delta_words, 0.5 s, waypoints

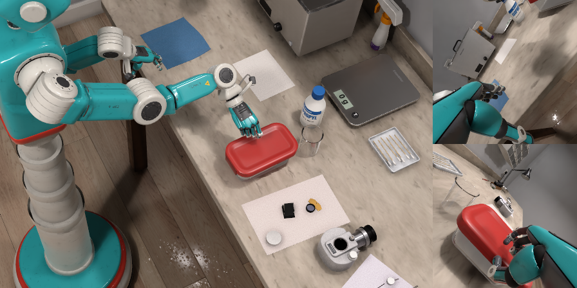R 168 1444 940, 26 95 -16, 50 -27 -82, 12, tips 11 16 72, 11 46 73, 4 29 47, -6 27 41, -14 26 38. L -99 1429 1103, 0 100 0, -89 0 -47, 63, tips 10 8 81, 14 -69 82, 3 -70 83, -8 -70 80, -19 -69 68. Camera 1516, 5 85 53, 100 -5 0

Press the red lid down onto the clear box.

R right 14 up 19 near 25 tipaway 7 ccw 1 tipright 2 close 8t500505500i500494500m500500501r500499502l501500501 L right 0 tipaway 0
